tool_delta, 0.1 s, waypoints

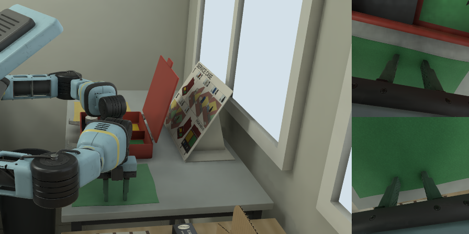R -128 680 1100, 0 100 0, 98 0 20, 43. L -168 679 1295, 0 100 0, 98 0 20, 44. Base. Camera 1533, 3 36 93, 100 -7 0

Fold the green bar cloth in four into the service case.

R500500504500500499500 L500500504500500499500 B500500500
